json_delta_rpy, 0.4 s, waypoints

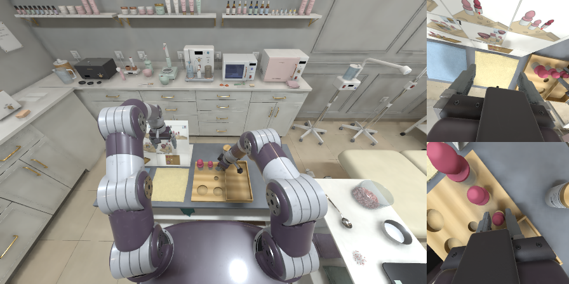R 494 -35 51, 22 35 -91, 87 -50 2, 34. L 530 265 203, 0 0 -100, 0 -100 0, 94. Base. Head 0 48. Camera 23 1 802, 67 0 -75, 0 -100 0

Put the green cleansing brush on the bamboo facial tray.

{"right": {"position": {"x": 7.7, "y": -35.9, "z": 57.4}, "rotation": {"roll": 0.7, "pitch": -0.6, "yaw": -11.2}, "grip": 0.39}, "left": {"position": {"x": -0.2, "y": 0.5, "z": 0.0}, "rotation": {"roll": 0.0, "pitch": -0.1, "yaw": 0.0}}, "base": {"forward": 0.2, "left": -0.4, "turn_left": 0.0}}
